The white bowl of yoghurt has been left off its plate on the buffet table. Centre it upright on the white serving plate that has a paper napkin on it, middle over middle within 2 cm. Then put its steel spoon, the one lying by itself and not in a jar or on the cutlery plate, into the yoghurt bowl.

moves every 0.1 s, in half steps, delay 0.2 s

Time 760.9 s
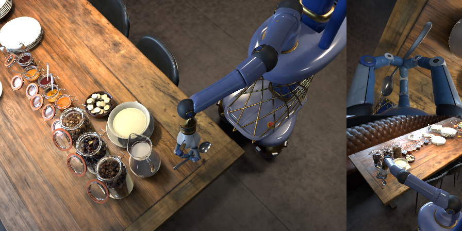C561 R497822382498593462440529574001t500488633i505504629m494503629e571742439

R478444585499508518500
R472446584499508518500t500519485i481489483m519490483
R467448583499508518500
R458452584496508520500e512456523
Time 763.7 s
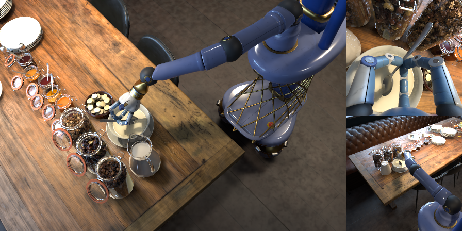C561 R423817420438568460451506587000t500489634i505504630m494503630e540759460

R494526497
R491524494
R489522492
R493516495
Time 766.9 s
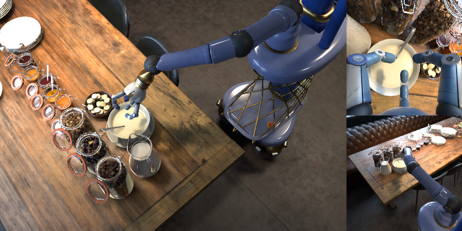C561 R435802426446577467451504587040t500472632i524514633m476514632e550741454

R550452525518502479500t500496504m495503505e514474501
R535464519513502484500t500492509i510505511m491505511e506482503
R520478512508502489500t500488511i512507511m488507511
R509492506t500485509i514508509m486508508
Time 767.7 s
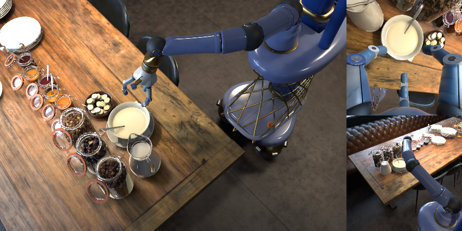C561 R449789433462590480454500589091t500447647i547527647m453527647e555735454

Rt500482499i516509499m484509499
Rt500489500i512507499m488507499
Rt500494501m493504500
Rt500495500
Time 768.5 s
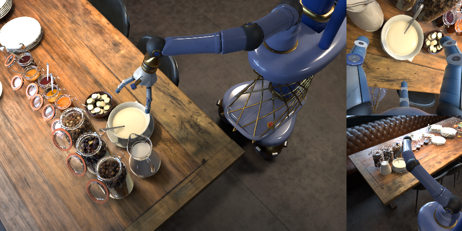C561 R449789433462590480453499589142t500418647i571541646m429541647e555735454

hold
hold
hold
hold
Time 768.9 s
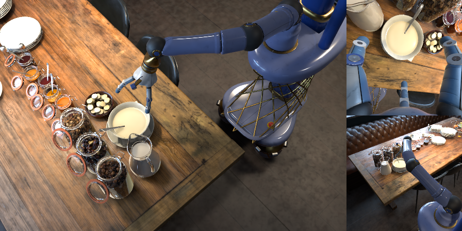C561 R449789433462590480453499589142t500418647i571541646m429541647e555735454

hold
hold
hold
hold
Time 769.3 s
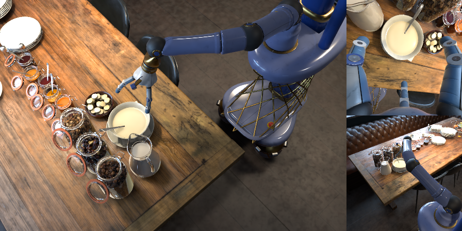C561 R449789433462590480453499589142t500418647i571541646m429541647e555735454

hold
hold
hold
hold
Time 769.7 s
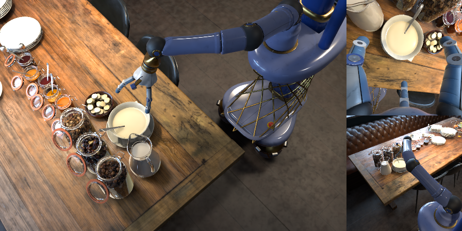C561 R449789433462590480453499589142t500418647i571541646m429541647e555735454

done
